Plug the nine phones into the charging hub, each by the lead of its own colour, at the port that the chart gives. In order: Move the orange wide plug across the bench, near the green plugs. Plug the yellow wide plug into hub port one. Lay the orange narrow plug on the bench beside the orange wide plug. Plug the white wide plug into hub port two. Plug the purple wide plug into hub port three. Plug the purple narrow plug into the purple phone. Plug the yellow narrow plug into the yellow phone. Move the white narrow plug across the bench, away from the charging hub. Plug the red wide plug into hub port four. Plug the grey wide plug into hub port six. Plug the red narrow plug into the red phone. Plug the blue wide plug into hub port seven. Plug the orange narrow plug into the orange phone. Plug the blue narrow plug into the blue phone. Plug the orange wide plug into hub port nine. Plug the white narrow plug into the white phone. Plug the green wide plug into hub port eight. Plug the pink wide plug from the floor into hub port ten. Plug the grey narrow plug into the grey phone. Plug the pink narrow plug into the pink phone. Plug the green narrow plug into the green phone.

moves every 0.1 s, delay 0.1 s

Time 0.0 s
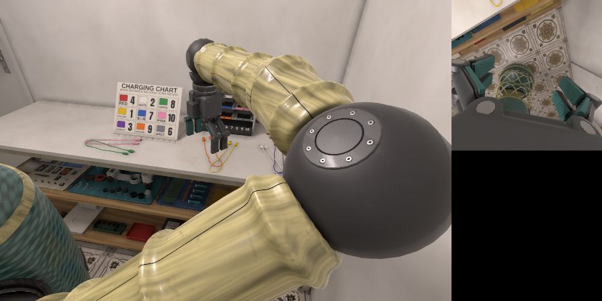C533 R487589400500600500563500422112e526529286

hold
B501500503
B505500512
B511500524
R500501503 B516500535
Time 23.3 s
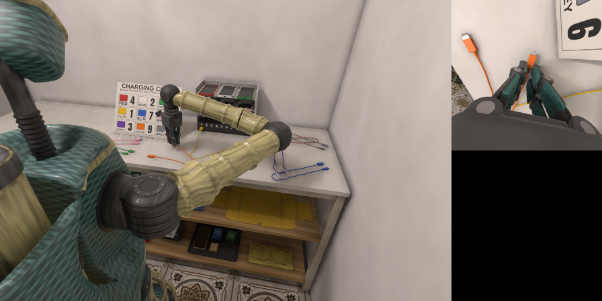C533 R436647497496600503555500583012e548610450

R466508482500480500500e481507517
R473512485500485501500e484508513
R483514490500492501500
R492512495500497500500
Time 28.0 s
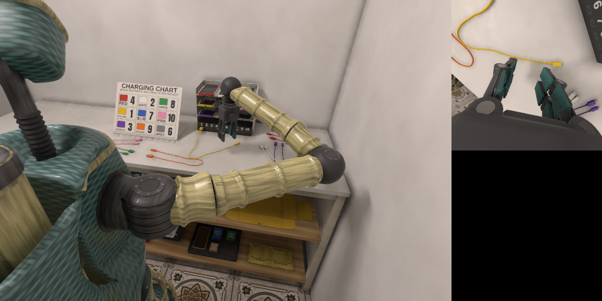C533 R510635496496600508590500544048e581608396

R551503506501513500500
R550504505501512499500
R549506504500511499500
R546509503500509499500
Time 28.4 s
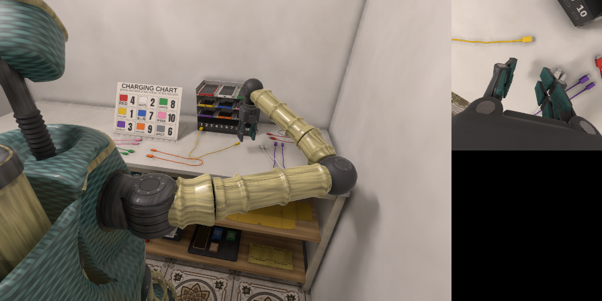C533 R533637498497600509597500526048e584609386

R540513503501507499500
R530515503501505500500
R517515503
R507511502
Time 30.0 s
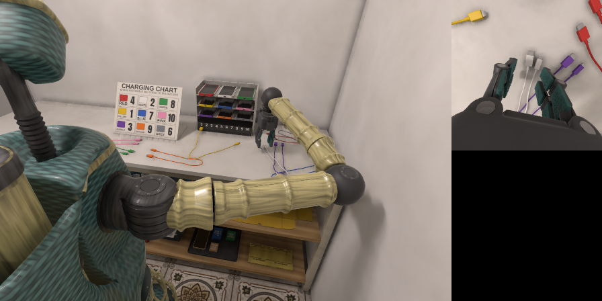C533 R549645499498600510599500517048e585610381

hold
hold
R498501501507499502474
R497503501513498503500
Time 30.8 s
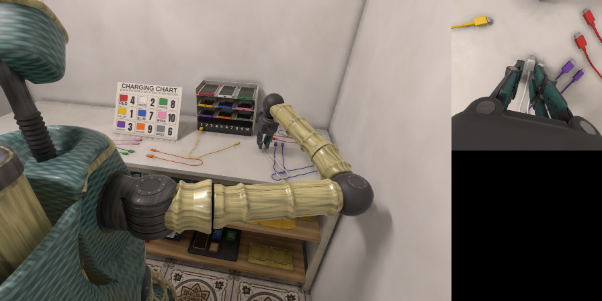C533 R548648499495596528598500520022e587611369

R499507500
R499506500
R500504499
R500502500500500500507
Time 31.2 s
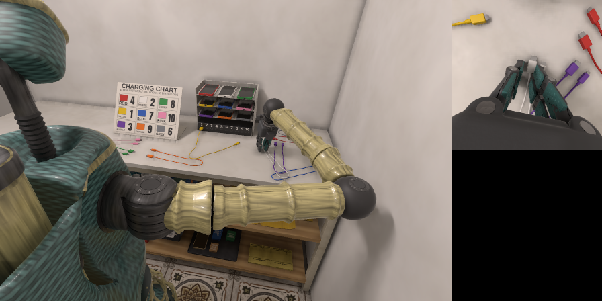C533 R548652499494595529598500520022e587611368

R501501501
R503500501500500500510
R504500501
R503500501
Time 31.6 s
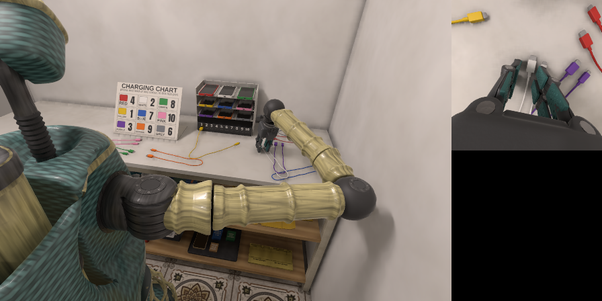C533 R549652499494595529598500520035e587611368

R502500501
R501500500499500499492
R499501500495500498500
R498501499490500497488
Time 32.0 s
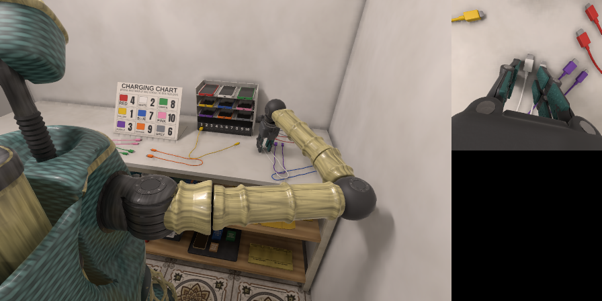C533 R550652499494596528598500520035e587611370

R498502499487500497500
R498502499488500497500
R498505500492500498500
R499505500e498504506
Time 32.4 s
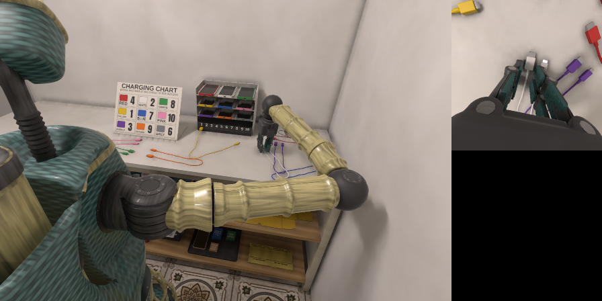C533 R549652499498599511598500520022e585611379

Re499504503
hold
hold
hold
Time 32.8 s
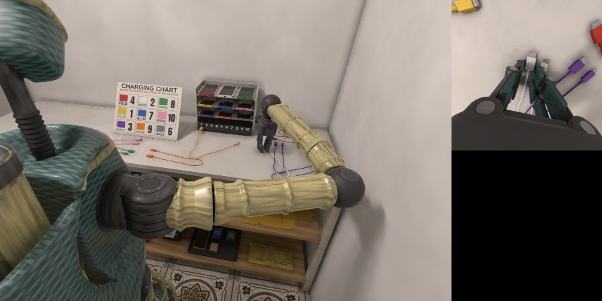C533 R549653499498599510598500520022e585612380

R500503500500500500490
R500503500500500500490
R500503500500500500490
R500503500
hold
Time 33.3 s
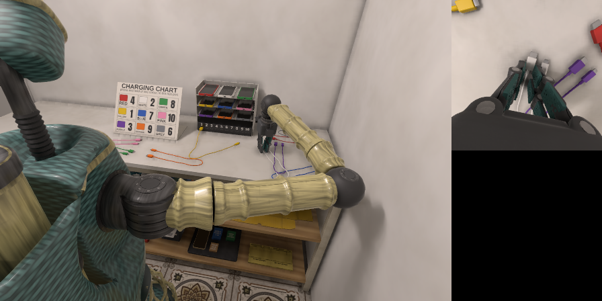C533 R549653499498599510598500520016e585612379

R500503500500500500495
hold
hold
hold
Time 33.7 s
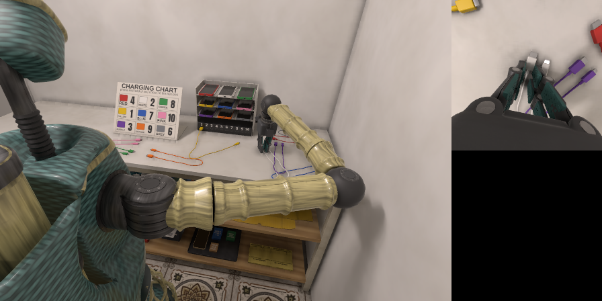C533 R549653499498599510598500520015e585612379

hold
hold
hold
hold
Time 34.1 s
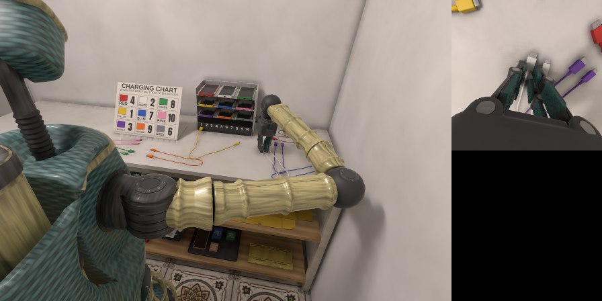C533 R549653499498599510598500520015e585612379

hold
hold
hold
hold
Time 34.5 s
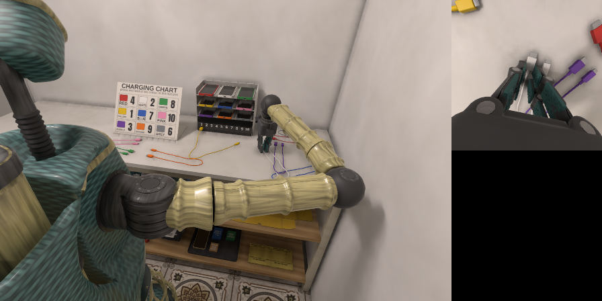C533 R549653499498599510598500520015e585612379

hold
R497495501
R493486503500500500490
R482481506500501500500
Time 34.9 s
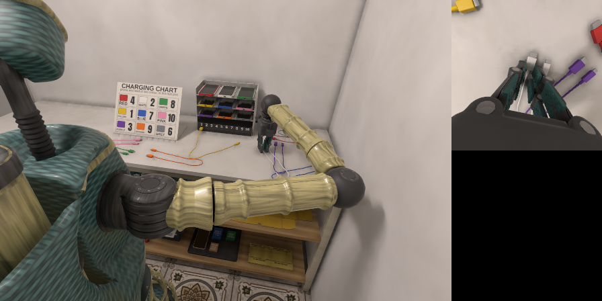C533 R549652499498599510598500520015e585612381

R471483509500502500500
R462490513501503500500
R457494515501504500500e491503529
R454497515501504500500
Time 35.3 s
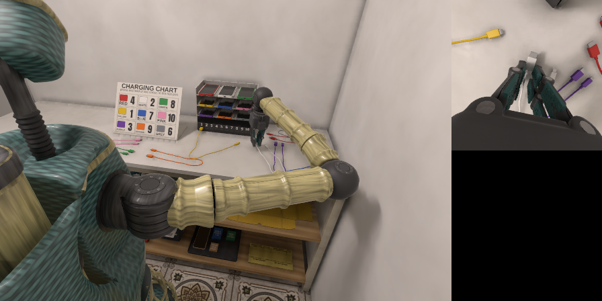C533 R536646505498599511599500517015e583611391

R454499515501505500500
R455498515502505500500
R454497514502505501500e487502531
R455499513502505501500e485504532
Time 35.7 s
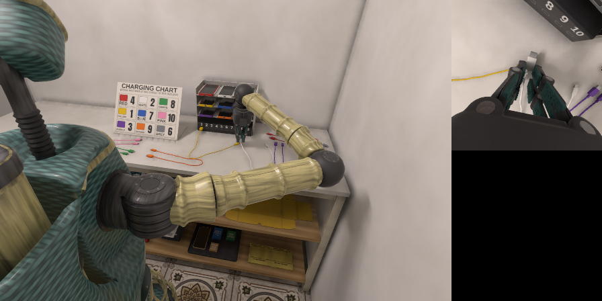C533 R516645512499599513600499509015e578611406

R456501514502505500500
R456500514502505500500
R455498514501505501500
R455498515501505501500e479501534
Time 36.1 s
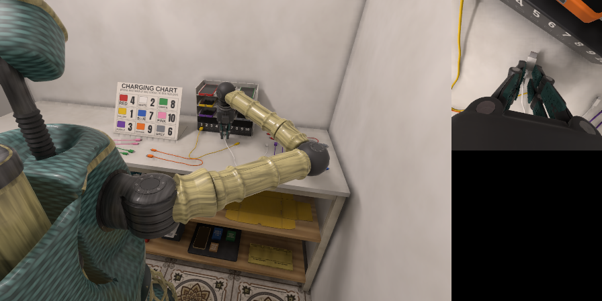C533 R497645519500599515600500502015e570611421

R457499517502504500500e477503534
R463503517501503500500e478503531
R470507516501502500500e481502525
R482512514e487507516
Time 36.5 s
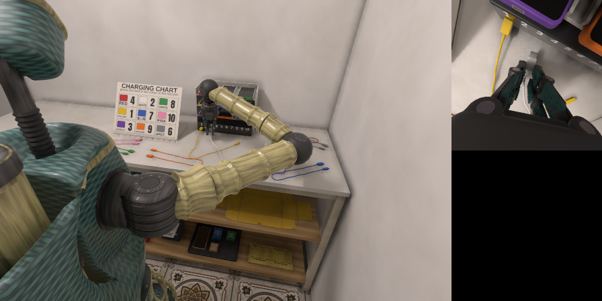C533 R480646526501599516600500496015e561612434

R492510512e492505509
R497508506e497503504
hold
hold
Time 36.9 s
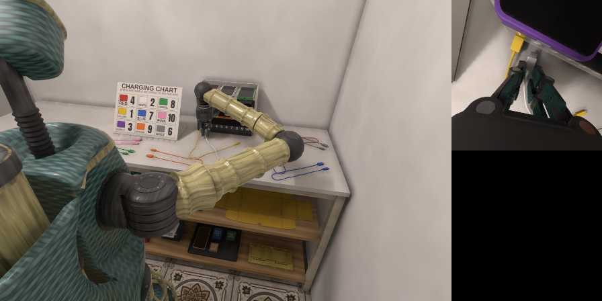C533 R476650531501599517600500495015e559614437

hold
hold
hold
R501500500
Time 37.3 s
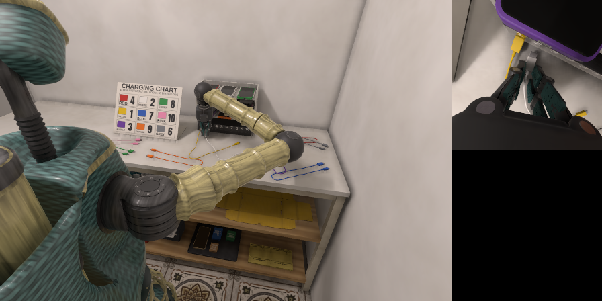C533 R476649531501599517600500496015e559614437

R501500500
hold
hold
R499500501
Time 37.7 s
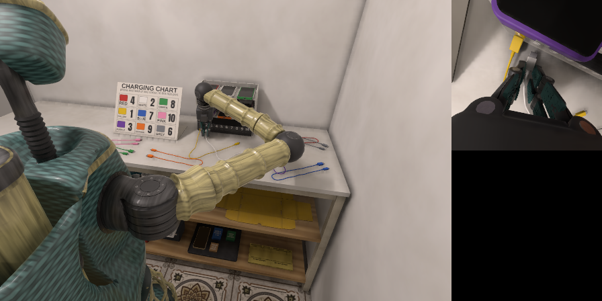C533 R477650531501599517600500496015e560614437

R498500503500501500500
R497500504
R498500505
R499499505
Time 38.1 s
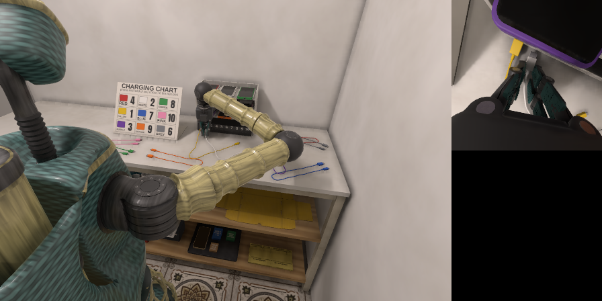C533 R476650532501599517600500495015e559614438

R499499505500501500500
R498500505500503500500
R498500505500505500500
R498500505500506500500
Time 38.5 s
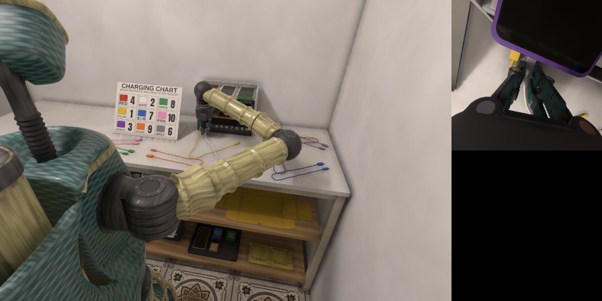C533 R476650534502599516600500490015e557613440

R499500506501505500500
R500500507
R501500509
R501500509
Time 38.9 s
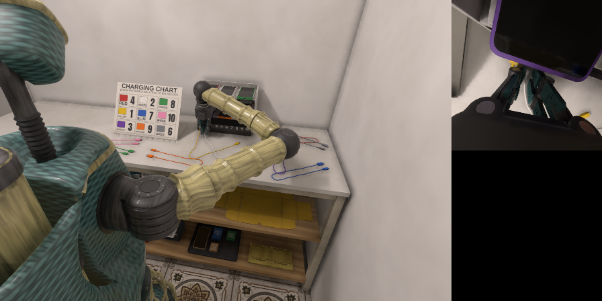C533 R476649536502599516599500486015e556613441

R500500500500500500500
hold
hold
hold
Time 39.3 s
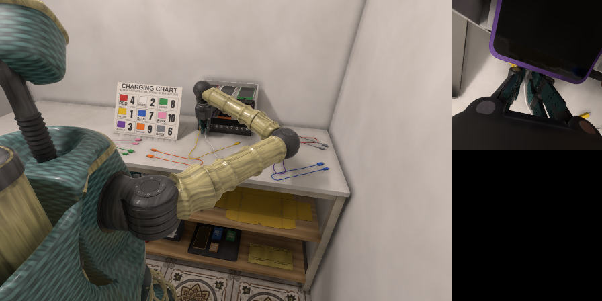C533 R476649536502599516599500486015e556613441

hold
R499500501501500500500
R499501501501500500515
R500501500501500500506
R500501500500500500500
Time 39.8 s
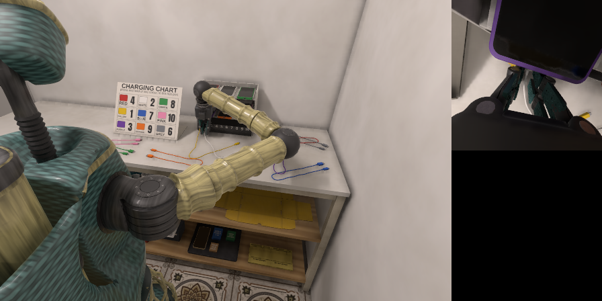C533 R476650536502599517599500486029e557613440

hold
hold
R499497499
R499493498
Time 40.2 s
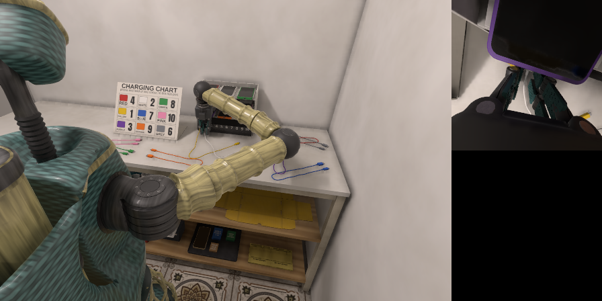C533 R476650536502599517599500486021e557613441

R498487495
R499484492500500500527
R505483489
R512483487
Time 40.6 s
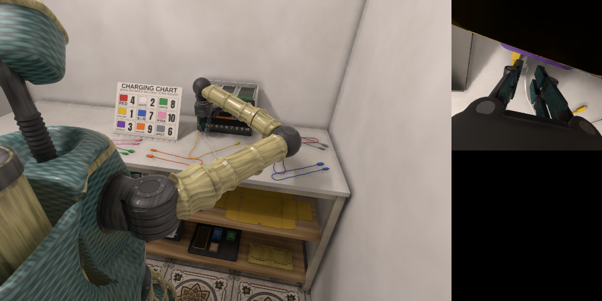C533 R476643533502599517599500486046e558610439

R526482485e516497481
R539484485499500500500
R548488486
R551491486499501500500e522498468
